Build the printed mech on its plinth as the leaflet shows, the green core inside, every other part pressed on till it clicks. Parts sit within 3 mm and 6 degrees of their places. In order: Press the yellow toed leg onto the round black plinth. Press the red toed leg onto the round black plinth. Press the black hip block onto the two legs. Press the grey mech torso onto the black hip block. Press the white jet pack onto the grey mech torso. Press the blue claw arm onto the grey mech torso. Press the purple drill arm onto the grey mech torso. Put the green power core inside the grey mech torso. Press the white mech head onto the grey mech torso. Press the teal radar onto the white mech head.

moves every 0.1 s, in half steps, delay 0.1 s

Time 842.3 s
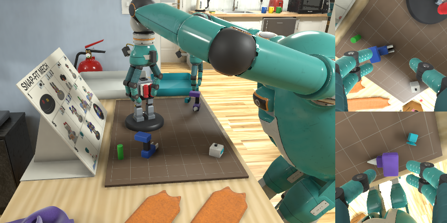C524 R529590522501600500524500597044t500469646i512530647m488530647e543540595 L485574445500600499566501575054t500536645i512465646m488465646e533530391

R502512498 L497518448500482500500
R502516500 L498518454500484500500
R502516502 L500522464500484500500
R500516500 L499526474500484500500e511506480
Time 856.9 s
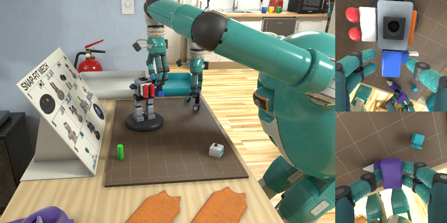C524 R529599522500600500525500597021t500482645i512520646m488520646e542544596 L491575491501600499454501589044t500531645i512470647m488470647e527525427

R500484500 L500478500
R500478502500506500500 L500468500
R500476502500512500500 L498464500
R500472500500518498500 L498458498
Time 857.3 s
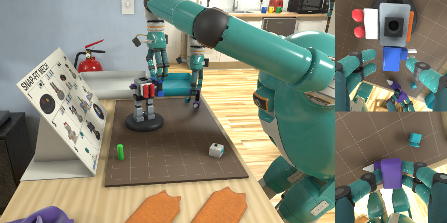C524 R529596522500600500528500596021t500482645i512520646m488520646e542543596 L491570491501600499453501589044t500531645i512470647m488470647e528523427

R498470498500524498500 L497458496
R496468499500528500500 L496466487
R494468499500528500500 L492474475
R489468498500530500500 L484486456
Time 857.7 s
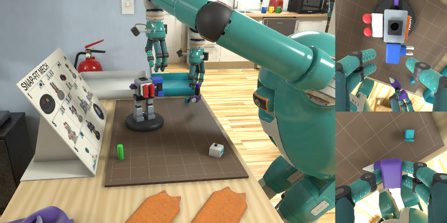C524 R529589522500600500545500589021t500482645i512520646m488520646e543540595 L490562489501600499454501589044t500531645i512470647m488470647e530520429

R483472497500530500500e499482492 L478498445
R475476496500532500500e496484489 L477506437
R467476496500534500500e494486489 L476508431
R462478494500534498500 L476508431
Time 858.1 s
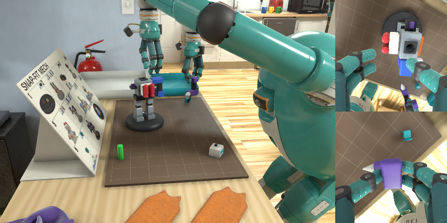C524 R525583521500600499565500576021t500482645i512520646m488520646e542536594 L486561477501600499454501589044t500531645i512470647m488470647e530520421

R458480493500534500500 L476506431
R454484494500534500500 L475508429
R450482494500536500500 L475508429e509502456
R448480495500536500500t500527487i500474488 L474516431
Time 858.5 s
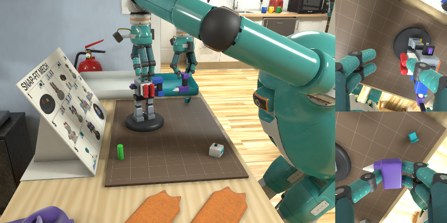C524 R515579520501600499582500557021t500482645i512520646m488520646e540535590 L481563461501600499454501589044t500531645i512470647m488470647e530522410

R446478495500536500500 L473524436
R446480493500538500500 L475534437
R446480491500538500500 L478540441
R446480491500536500500 L480542445500500502500
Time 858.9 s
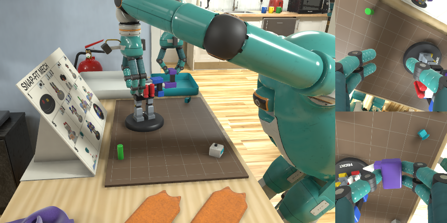C524 R503574519501600499595499531021t500481645i512520646m488520646e536533585 L475569447501600499454501589044t500531645i512470647m488470647e531524402

R446480491500538500500 L480542445
R445482489500538500500 L481540447
R445482487500538500500 L481538450
R444484483500538500500 L484538454502500500500
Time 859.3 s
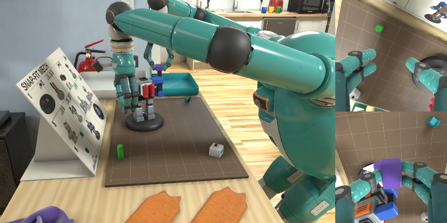C524 R492570517502600498600498504021t500481645i512520646m488520646e532532578 L471578436500600499454501589044t500531645i512470647m488470647e531529394

R446486479500538502500 L485538460
R448492472502536500500 L489538470
R449496466500536500500 L495538481
R451498464500536500500 L498538488
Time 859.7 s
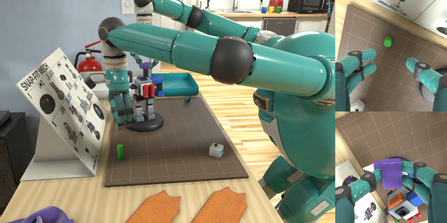C524 R480568511502600498597497476021t500481645i512520646m488520646e528530567 L468586428500600500453500589044t500531645i512470647m488470647e532534390

R453498466500536500500 L499536494
R453500466500536500500 L500532498
R453502466500534502500 L500524500
R457502465500534502500 L500514500
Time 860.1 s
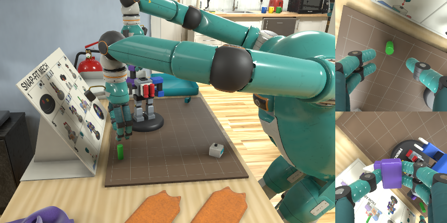C524 R469568504502600498587497450021t500481645i512520646m488520646e524530553 L468593427500600500454500589044t500531645i512470647m488470647e532537388

R461500464500534500500
R467500463500532500500 L500500500
R475502464502532500500
R485500462502530500500
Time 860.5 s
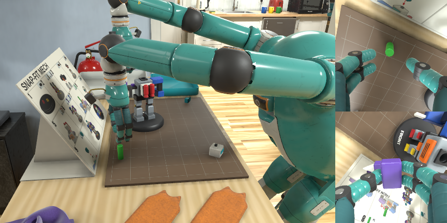C524 R462568496502600497572496430021t500481645i512520646m488520646e523530535 L468595427500600500454500589044t500531645i512470647m488470647e532538388

R493500461500530500500
R502502463500528502500
R508504466500526502500
R513506469500522500500
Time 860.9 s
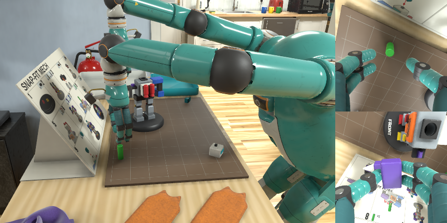C524 R461568488502600497555497416021t500481645i512520646m488520646e525531520 L468595427500600500454500589044t500531645i512470647m488470647e532538388

R515506471500516498500
R518504473500508500500
R519504478500502500500
R518504487
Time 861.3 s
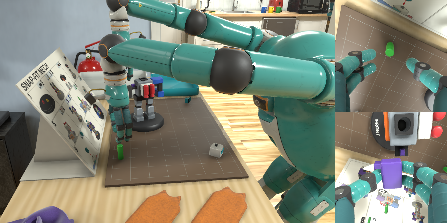C524 R464570482501600498546497411021t500481645i512520646m488520646e525531521 L468595427500600500454500589044t500531645i512470647m488470647e532538388

R516502489
R516502489
R515504493
hold
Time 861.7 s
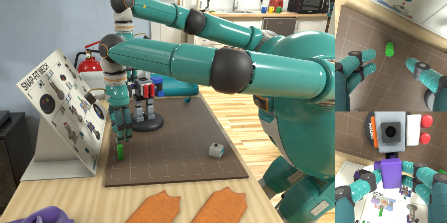C524 R468570479502600497546497411021t500481645i512520646m488520646e524531525 L468595427500600500454500589044t500531645i512470647m488470647e532538388

R502502500
hold
hold
hold
R502502500500502500500
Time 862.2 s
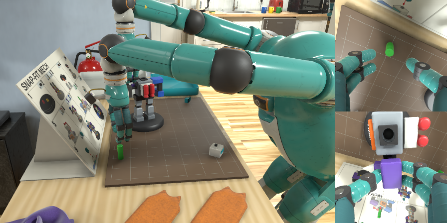C524 R469571479502600497546497411021t500481645i512520646m488520646e524531526 L468595427500600500453500589044t500531645i512470647m488470647e532538388

R502504502502502502500
R502506502
R502506502
R502506502
